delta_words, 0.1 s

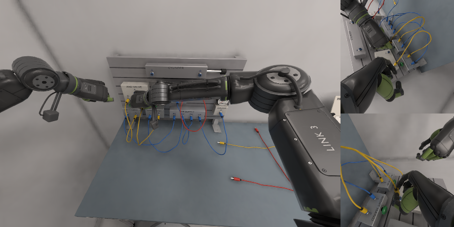R -134 343 456, 0 72 69, -100 -5 5, 2, tips 18 34 106, 19 58 108, 7 45 63, -10 43 56, -22 42 51. L -307 279 416, -39 69 61, -92 -26 -30, 11, tips 17 -28 106, 17 -65 108, 6 -44 74, -10 -40 66, -21 -39 60. Base. Head 0 40. Camera 1443, 0 65 76, 100 0 0

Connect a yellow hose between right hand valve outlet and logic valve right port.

R left 7 down 4 away 21 tipaway 0 close 2t501508496i501491495m500500500r500500500l500500500 L left 17 away 2 ccw 1t500500500i500500500m500500500r500500500l501501500 B500500500
